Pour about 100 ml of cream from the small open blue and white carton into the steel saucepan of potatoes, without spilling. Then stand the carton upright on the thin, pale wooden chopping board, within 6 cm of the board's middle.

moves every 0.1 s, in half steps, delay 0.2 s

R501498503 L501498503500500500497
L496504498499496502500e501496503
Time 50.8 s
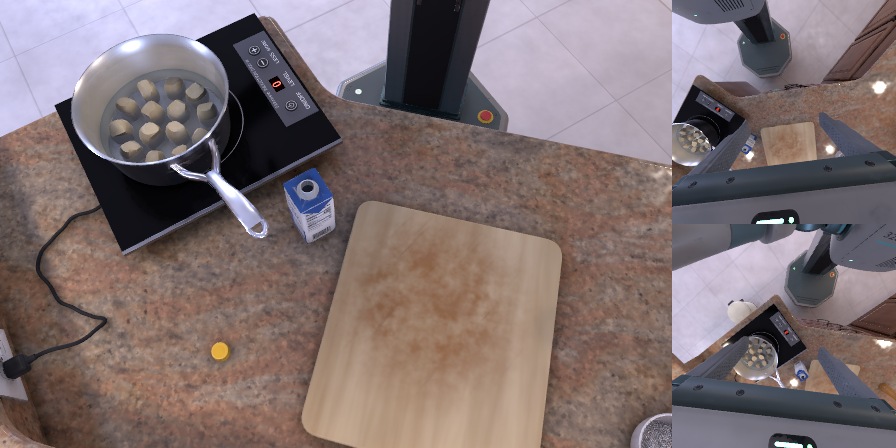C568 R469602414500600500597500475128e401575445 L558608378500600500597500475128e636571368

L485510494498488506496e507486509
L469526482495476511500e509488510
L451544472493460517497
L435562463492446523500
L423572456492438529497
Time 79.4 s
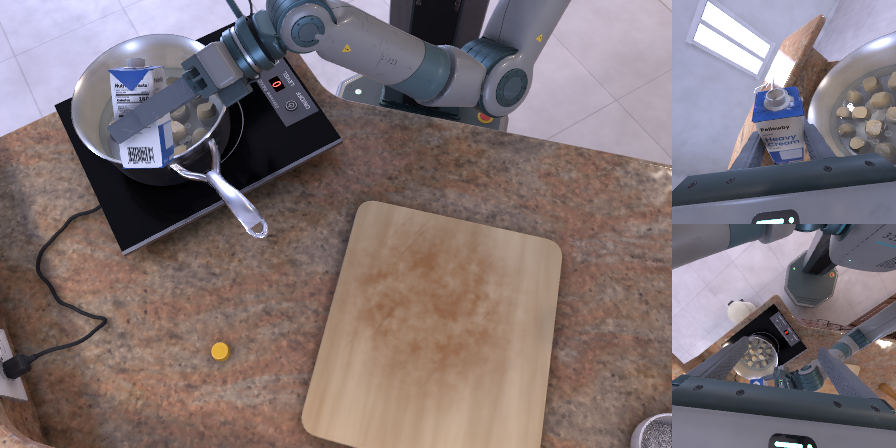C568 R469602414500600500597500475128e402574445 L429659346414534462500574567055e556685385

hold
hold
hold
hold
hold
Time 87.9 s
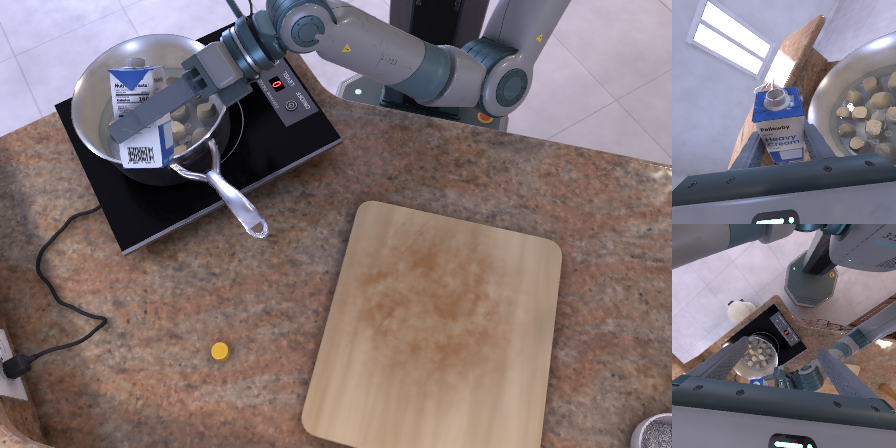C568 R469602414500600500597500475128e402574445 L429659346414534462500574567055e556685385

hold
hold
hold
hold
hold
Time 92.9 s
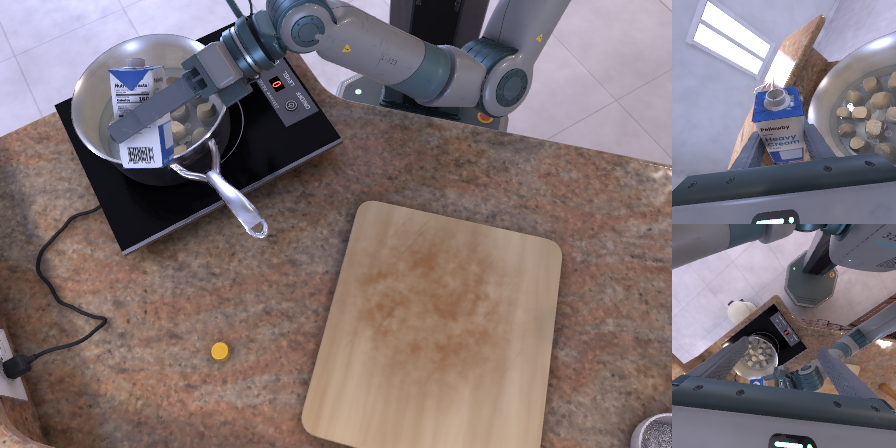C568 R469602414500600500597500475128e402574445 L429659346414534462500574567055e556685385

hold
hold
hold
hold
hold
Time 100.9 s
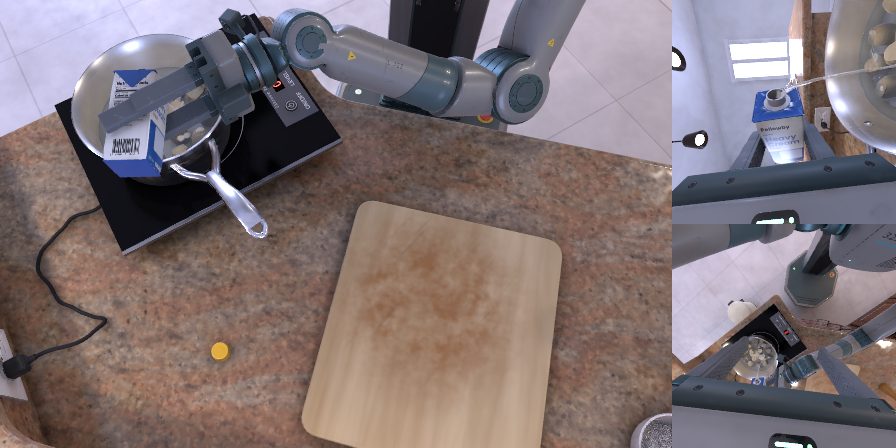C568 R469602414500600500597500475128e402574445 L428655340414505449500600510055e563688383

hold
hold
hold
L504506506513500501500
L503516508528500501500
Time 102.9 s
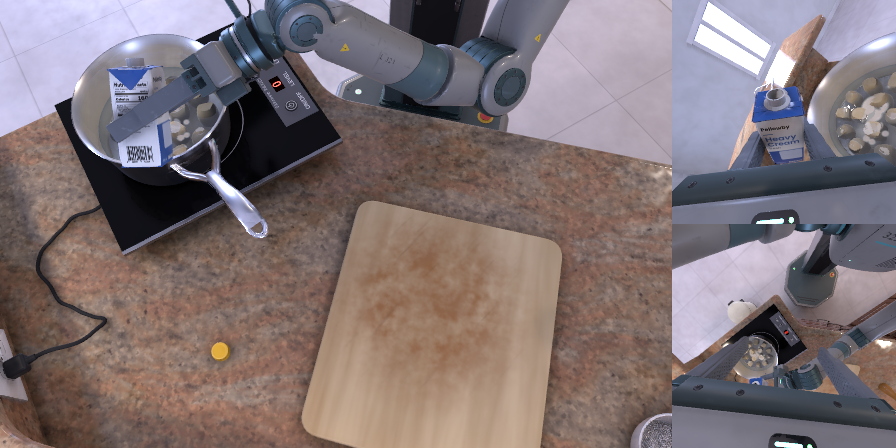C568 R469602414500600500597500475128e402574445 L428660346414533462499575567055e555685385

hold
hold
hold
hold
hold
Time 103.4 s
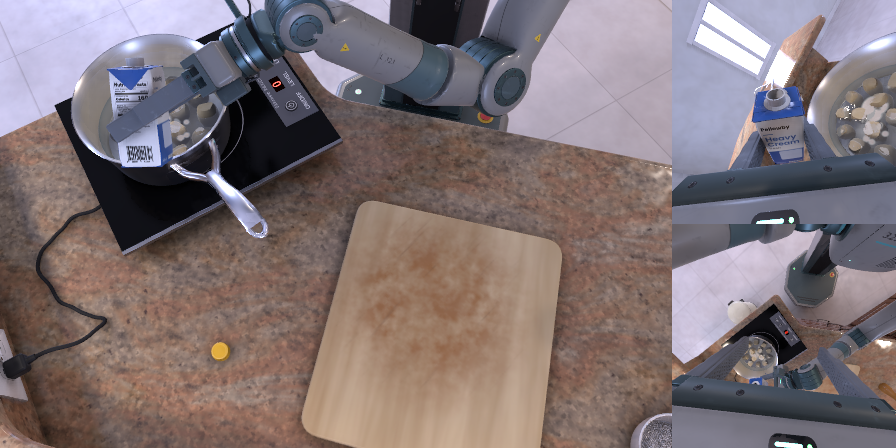C568 R469602414500600500597500475128e402574445 L428660346414533462499575567055e555685385

hold
hold
hold
hold
hold
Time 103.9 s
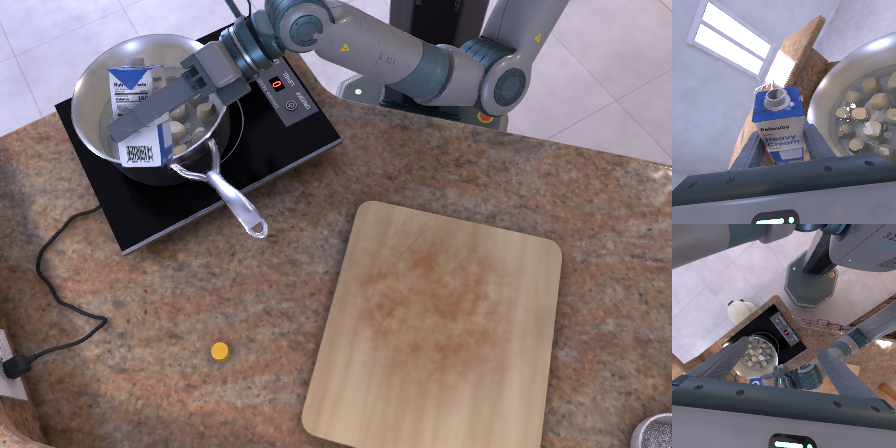C568 R469602414500600500597500475128e402574445 L428660346414533462499575567055e555685385

hold
hold
hold
hold
hold
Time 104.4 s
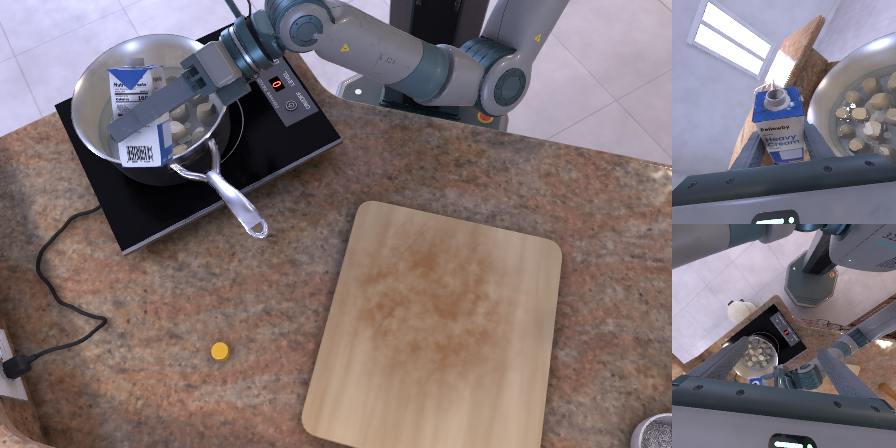C568 R469602414500600500597500475128e402574445 L428660346414533462499575567055e555685385

hold
hold
hold
hold
hold
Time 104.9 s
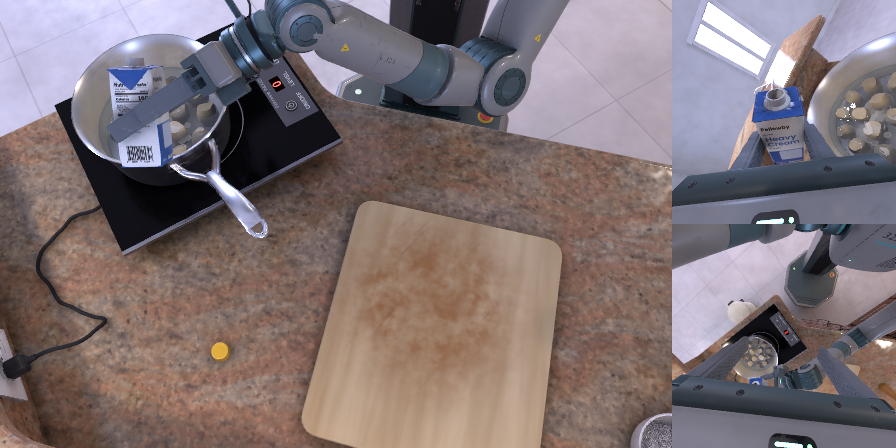C568 R469602414500600500597500475128e402574445 L428660346414533462499575567055e555685385

hold
hold
hold
hold
hold
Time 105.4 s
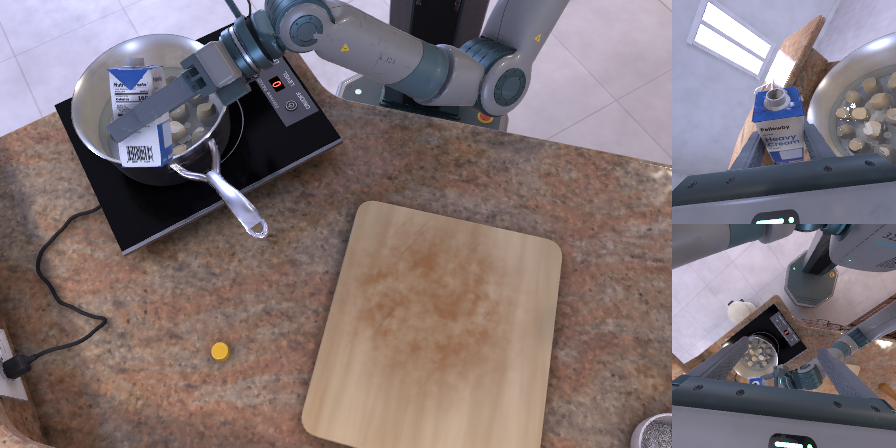C568 R469602414500600500597500475128e402574445 L428660346414533462499575567055e555685385

hold
hold
hold
hold
hold
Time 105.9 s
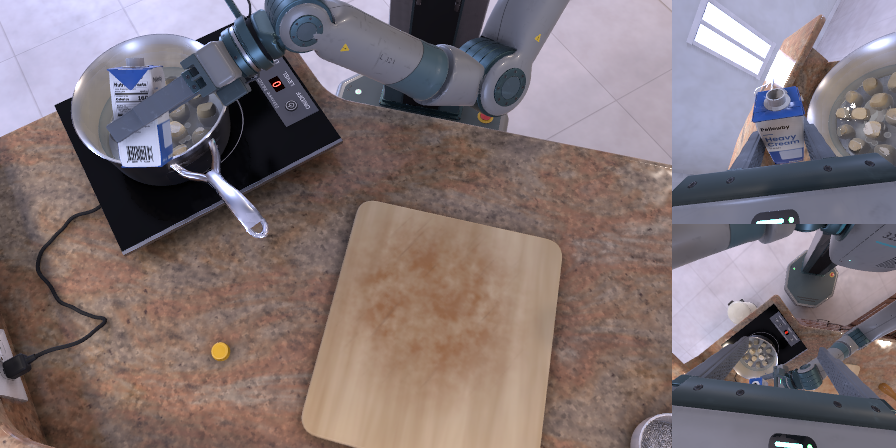C568 R469602414500600500597500475128e402574445 L428660346414533462499575567055e555685385

hold
hold
hold
hold
hold
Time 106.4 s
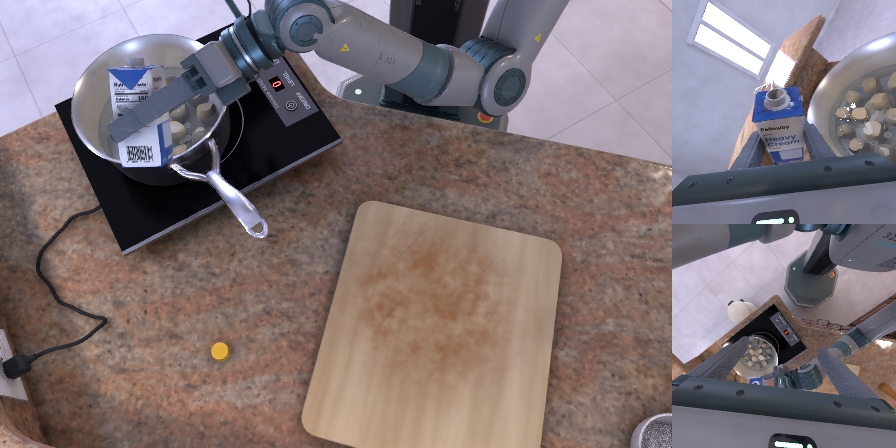C568 R469602414500600500597500475128e402574445 L428660346414533462499575567055e555685385

hold
hold
hold
hold
hold
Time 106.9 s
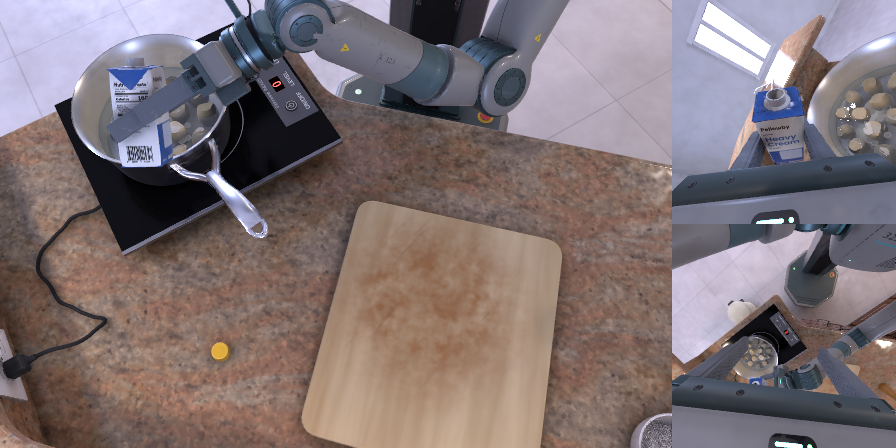C568 R469602414500600500597500475128e402574445 L428660346414533462499575567055e555685385

hold
hold
hold
hold
hold
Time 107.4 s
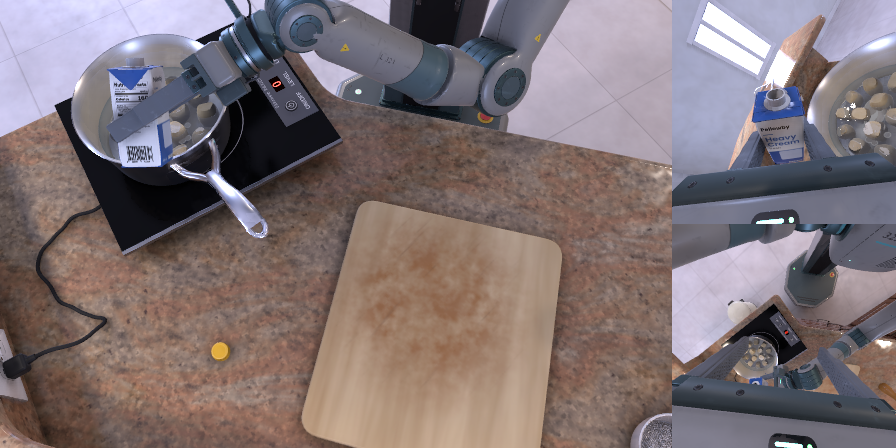C568 R469602414500600500597500475128e402574445 L428660346414533462499575567055e555685385

hold
hold
hold
hold
hold
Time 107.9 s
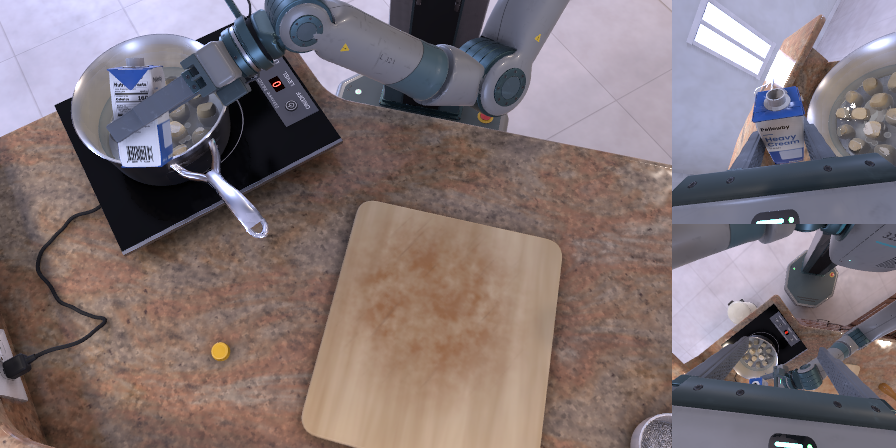C568 R469602414500600500597500475128e402574445 L428660346414533462499575567055e555685385

hold
hold
hold
hold
hold
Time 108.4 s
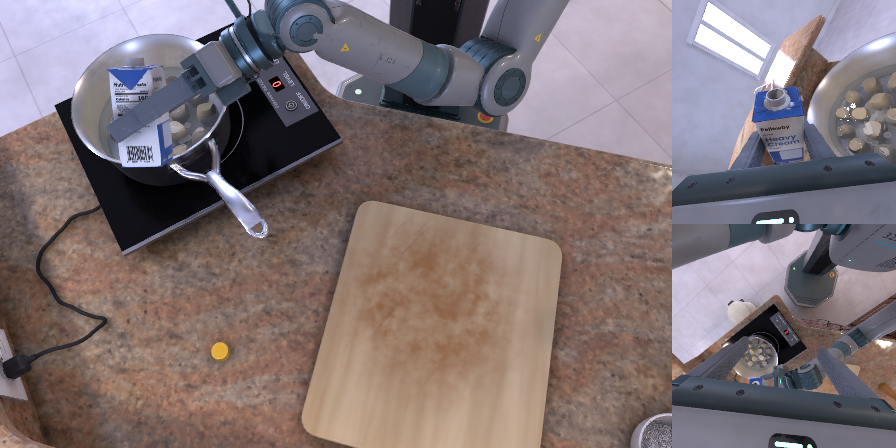C568 R469602414500600500597500475128e402574445 L428660346414533462499575567055e555685385

hold
hold
hold
hold
hold
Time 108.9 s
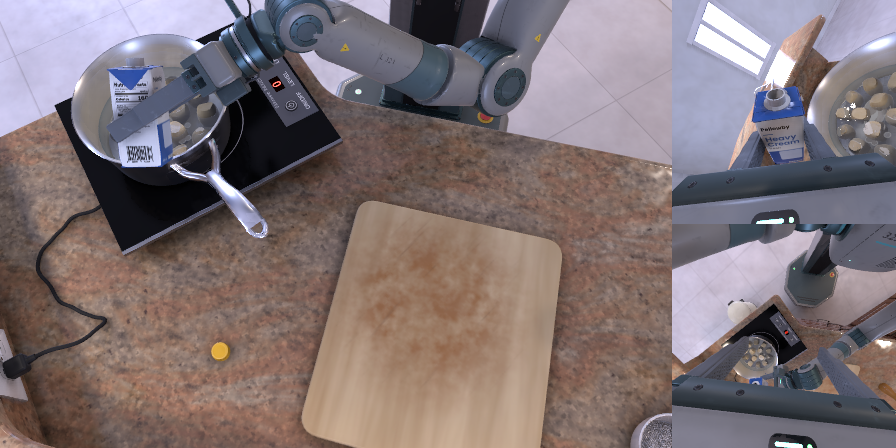C568 R469602414500600500597500475128e402574445 L428660346414533462499575567055e555685385

hold
hold
hold
hold
hold
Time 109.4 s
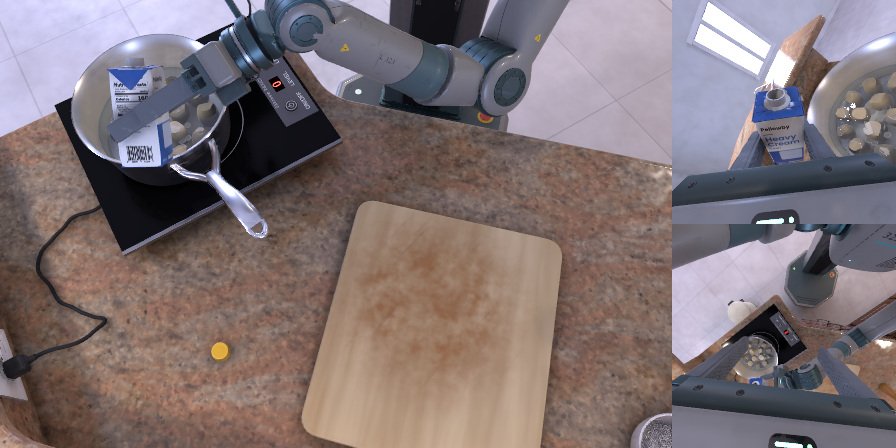C568 R469602414500600500597500475128e402574445 L428660346414533462499575567055e555685385

hold
hold
hold
hold
hold
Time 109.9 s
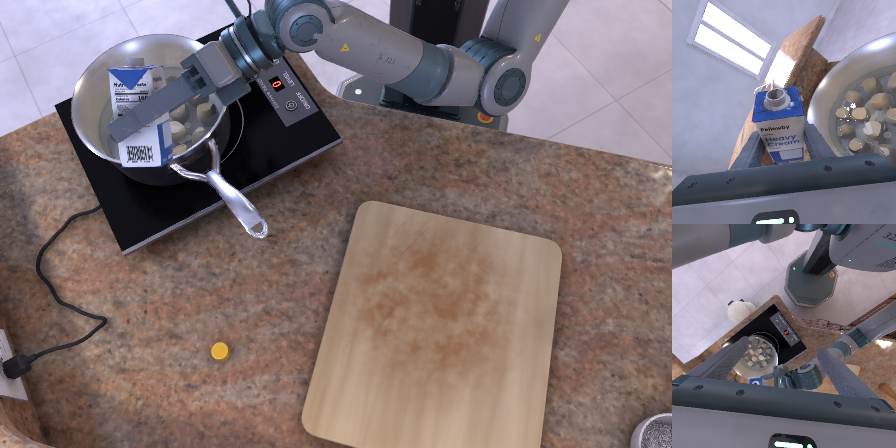C568 R469602414500600500597500475128e402574445 L428660346414533462499575567055e555685385

hold
hold
hold
hold
hold
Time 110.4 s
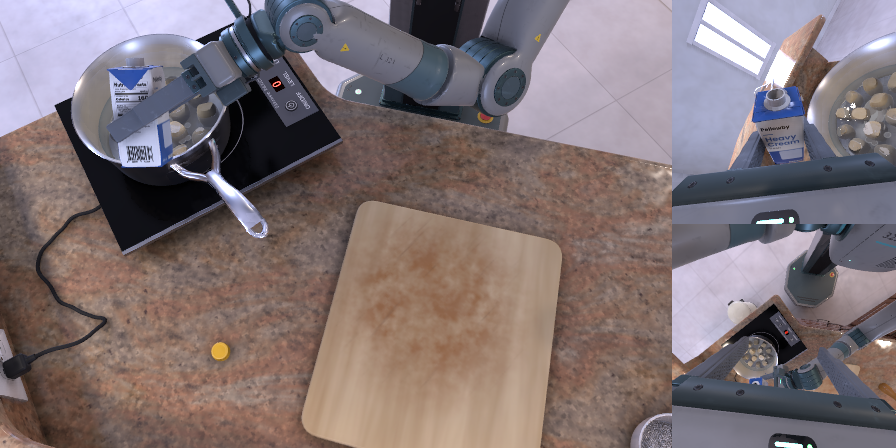C568 R469602414500600500597500475128e402574445 L428660346414533462499575567055e555685385

hold
hold
hold
hold
hold
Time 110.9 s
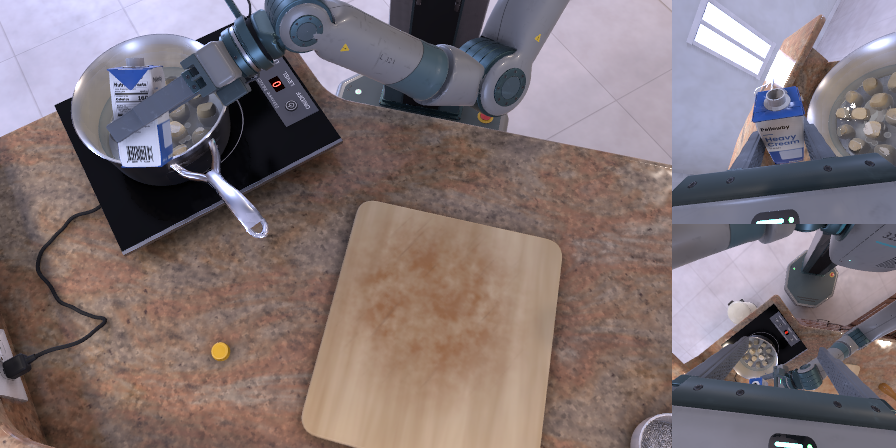C568 R469602414500600500597500475128e402574445 L428660346414533462499575567055e555685385

hold
hold
hold
hold
hold
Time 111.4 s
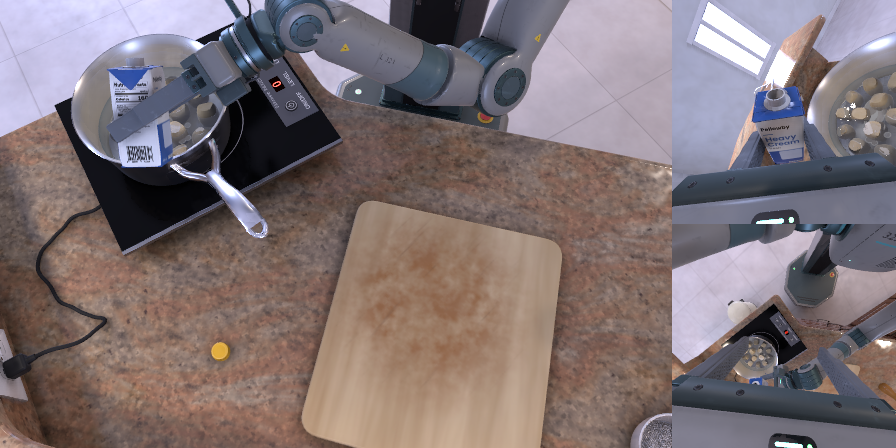C568 R469602414500600500597500475128e402574445 L428660346414533462499575567055e555685385

hold
hold
hold
hold
hold
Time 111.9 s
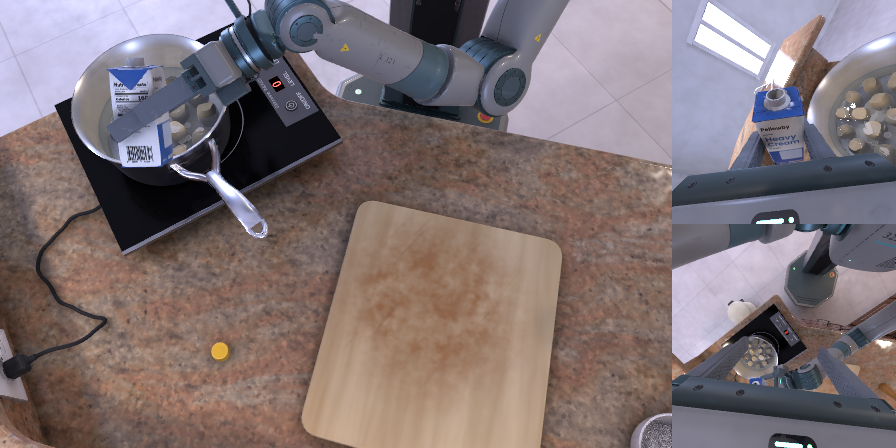C568 R469602414500600500597500475128e402574445 L428660346414533462499575567055e555685385

hold
hold
hold
hold
hold
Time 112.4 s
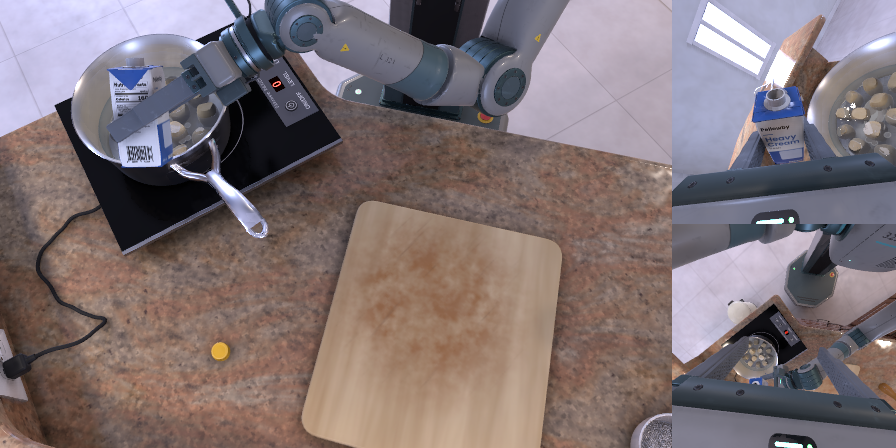C568 R469602414500600500597500475128e402574445 L428660346414533462499575567055e555685385

hold
hold
hold
hold
hold
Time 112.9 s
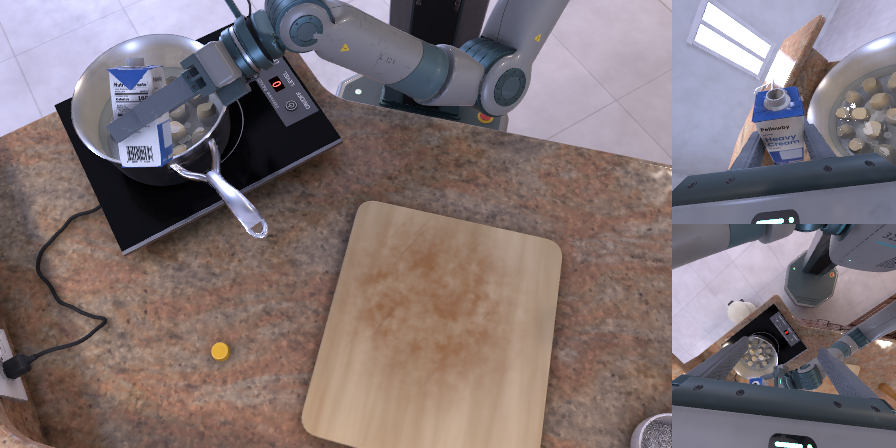C568 R469602414500600500597500475128e402574445 L428660346414533462499575567055e555685385

hold
hold
hold
hold
hold
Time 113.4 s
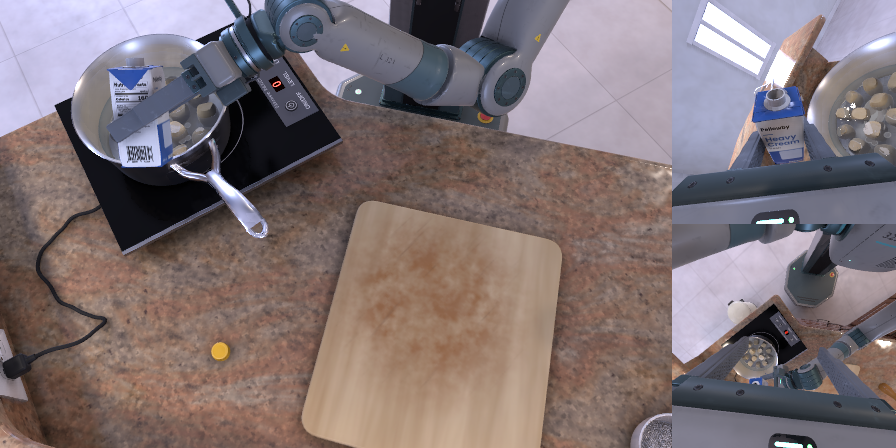C568 R469602414500600500597500475128e402574445 L428660346414533462499575567055e555685385

hold
hold
hold
hold
hold
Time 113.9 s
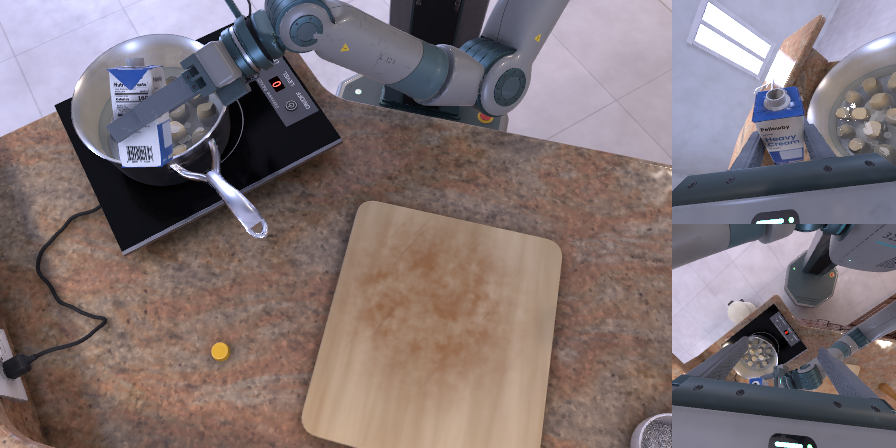C568 R469602414500600500597500475128e402574445 L428660346414533462499575567055e555685385

hold
hold
hold
hold
hold
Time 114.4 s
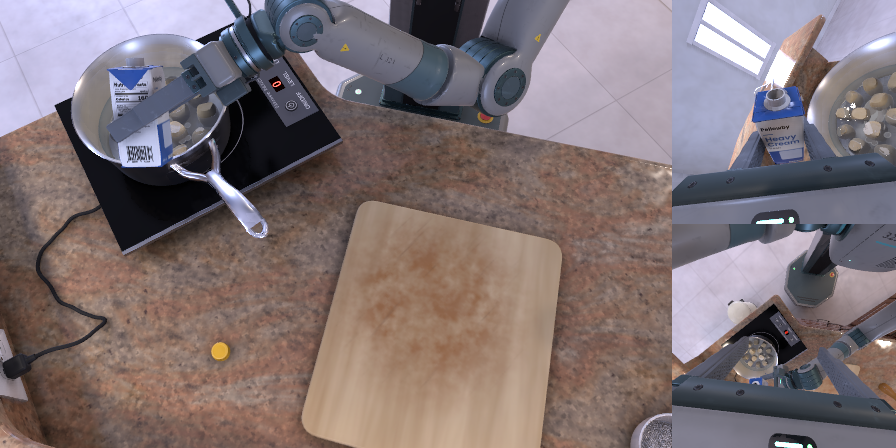C568 R469602414500600500597500475128e402574445 L428660346414533462499575567055e555685385

hold
hold
hold
hold
hold
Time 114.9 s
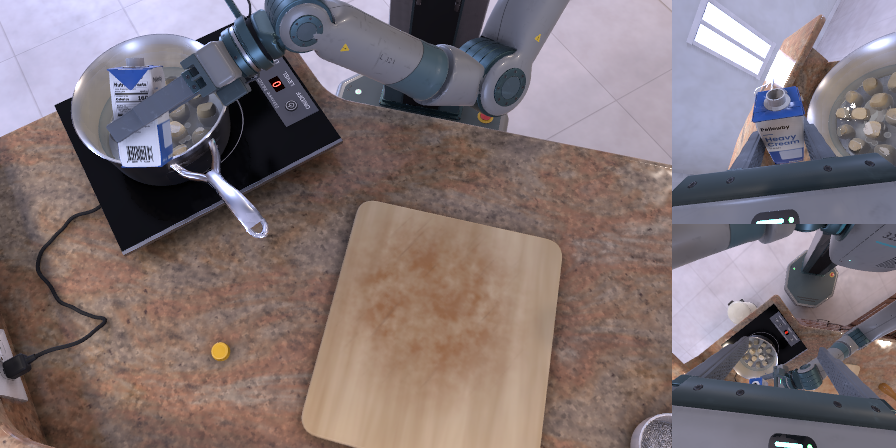C568 R469602414500600500597500475128e402574445 L428660346414533462499575567055e555685385

hold
hold
hold
hold
hold
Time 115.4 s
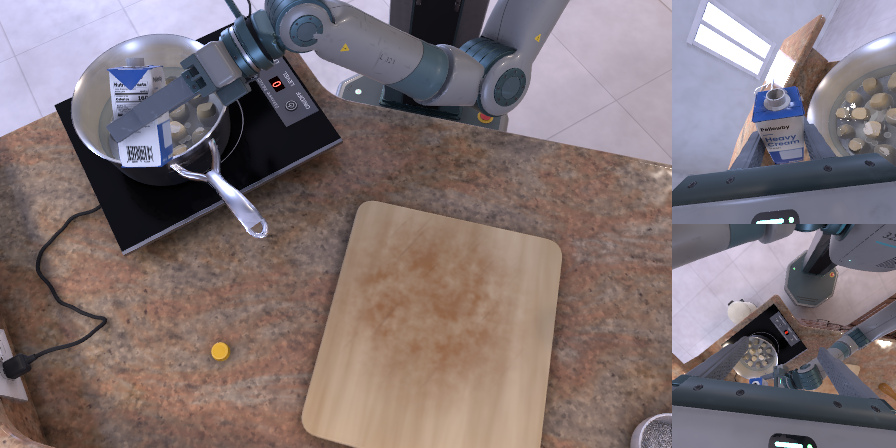C568 R469602414500600500597500475128e402574445 L428660346414533462499575567055e555685385

hold
hold
hold
hold
hold
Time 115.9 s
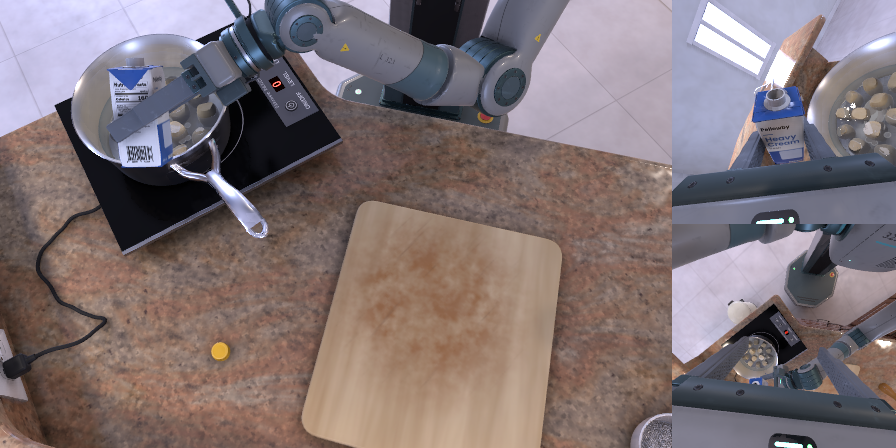C568 R469602414500600500597500475128e402574445 L428660346414533462499575567055e555685385

hold
hold
hold
hold
hold
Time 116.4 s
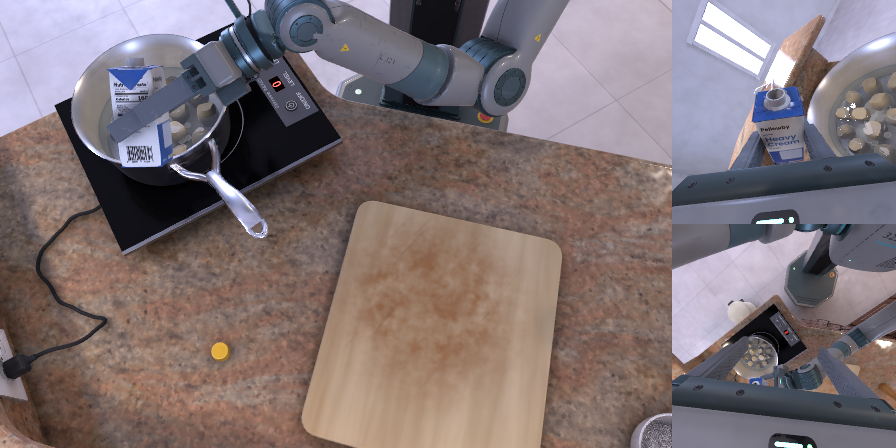C568 R469602414500600500597500475128e402574445 L428660346414533462499575567055e555685385

hold
hold
hold
hold
hold
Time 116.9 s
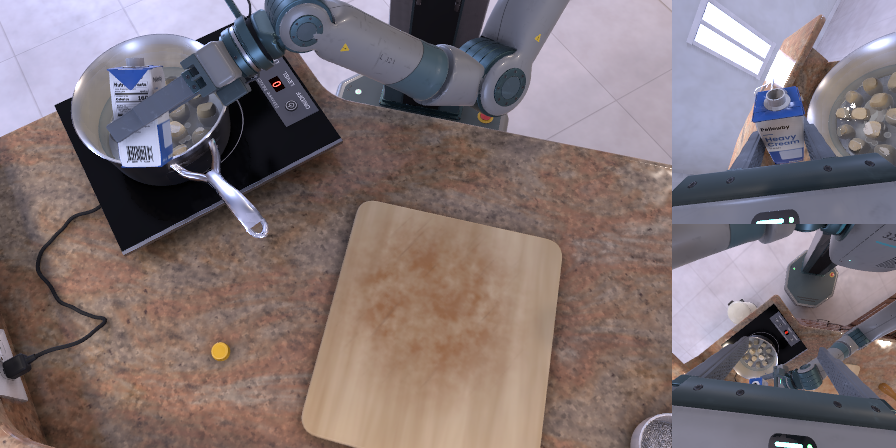C568 R469602414500600500597500475128e402574445 L428660346414533462499575567055e555685385

hold
hold
hold
hold
hold
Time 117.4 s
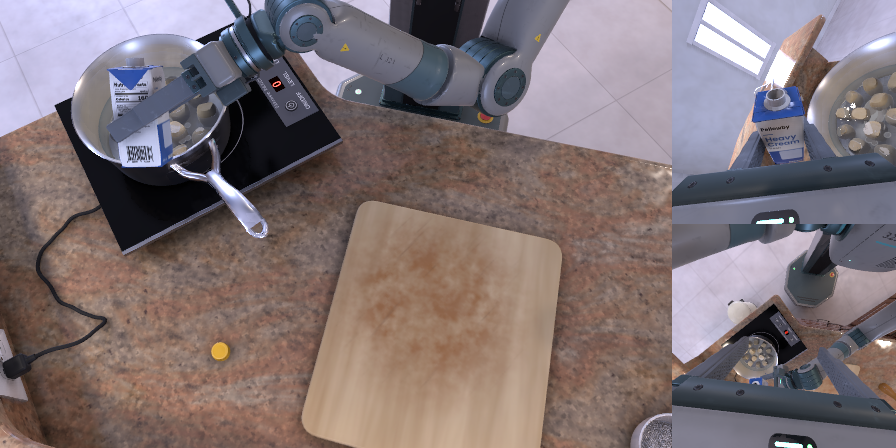C568 R469602414500600500597500475128e402574445 L428660346414533462499575567055e555685385

hold
hold
hold
hold
hold
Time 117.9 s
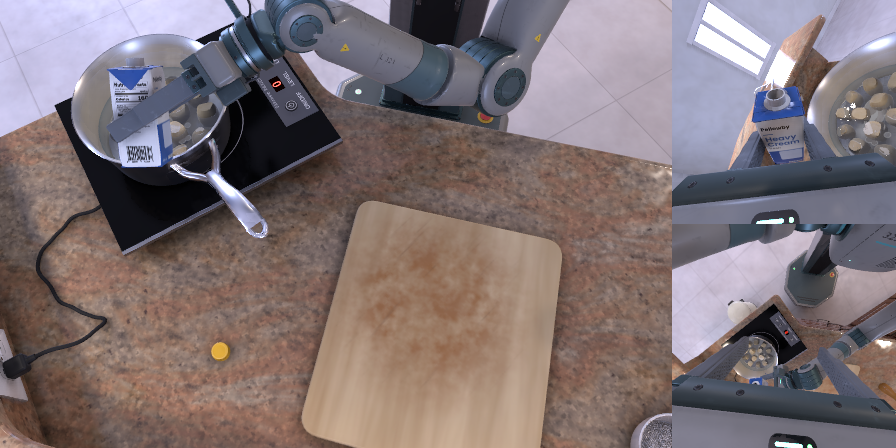C568 R469602414500600500597500475128e402574445 L428660346414533462499575567055e555685385

hold
hold
hold
hold
hold
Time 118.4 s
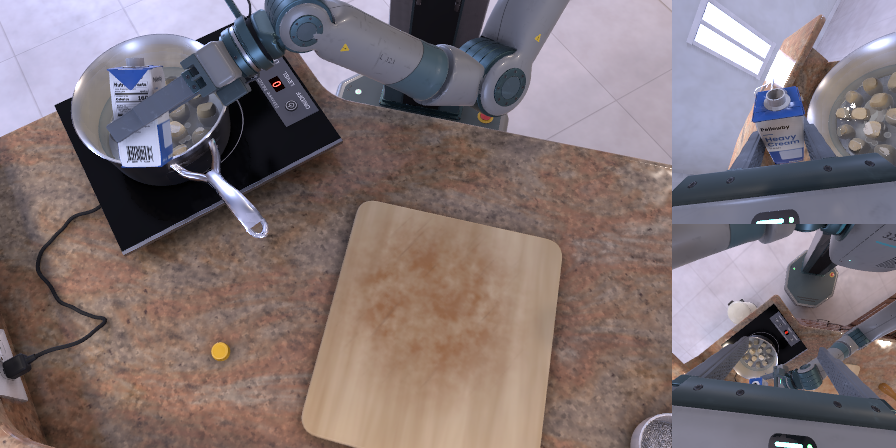C568 R469602414500600500597500475128e402574445 L428660346414533462499575567055e555685385

hold
hold
hold
hold
hold
